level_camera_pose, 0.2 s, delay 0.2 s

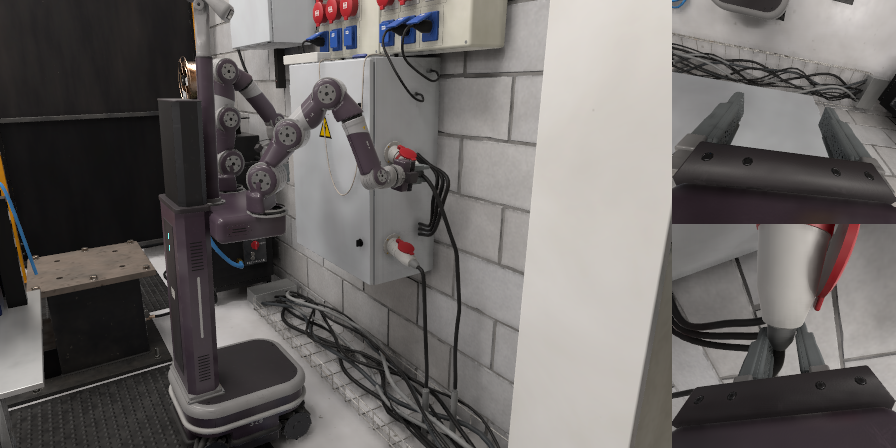R 276 291 1562, 76 7 65, 11 -99 -2, 31. L -231 366 1944, 5 100 3, -51 -1 86, 94. Camera 1271, -1 28 96, 100 2 0
R569573641576507565511401498031 L442591736505600503449499586094

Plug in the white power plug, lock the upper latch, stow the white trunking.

R567566643577504564504400502021 L442592735503600503449499586094
